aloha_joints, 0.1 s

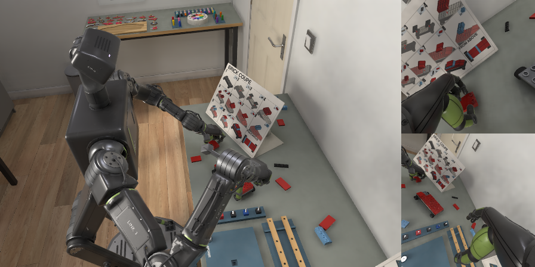R joints 55 60 -25 114 85 -90 2, 444 -267 325, 0 1 -100, 77 64 0, 84, tips 15 -3 124, 24 96 126, 6 97 126, -10 40 66, -22 39 59. L joints 23 46 -54 120 6 -86 81, 419 223 21, 3 1 -100, -92 -39 -3, 16, tips 17 -25 107, 18 -67 108, 7 -45 63, -10 -43 56, -22 -42 51. Torso joints 464. Base. Camera 260 -811 1061, 7 73 -68, 99 -14 -5
[0.404, 0.798, -0.947, 2.087, 0.112, -1.509, 1.415, 0.17, 0.017, -0.025, 0.107, 0.018, -0.067, 0.108, 0.007, -0.045, 0.063, -0.010, -0.043, 0.056, -0.022, -0.042, 0.051, 0.964, 1.044, -0.428, 1.981, 1.485, -1.579, 0.042, 0.88, 0.015, -0.003, 0.124, 0.024, 0.096, 0.126, 0.006, 0.097, 0.126, -0.010, 0.040, 0.066, -0.022, 0.039, 0.059, 0.464, 0.000, 0.000, 0.000]

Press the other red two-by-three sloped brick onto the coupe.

[0.397, 0.797, -0.949, 2.075, 0.103, -1.494, 1.418, 0.00, 0.018, -0.035, 0.103, 0.019, -0.056, 0.103, 0.007, -0.045, 0.063, -0.011, -0.043, 0.056, -0.022, -0.042, 0.050, 0.965, 1.044, -0.428, 1.981, 1.485, -1.579, 0.042, 0.88, 0.015, -0.003, 0.124, 0.024, 0.097, 0.126, 0.006, 0.096, 0.126, -0.010, 0.040, 0.066, -0.021, 0.039, 0.059, 0.464, 0.000, 0.000, 0.000]
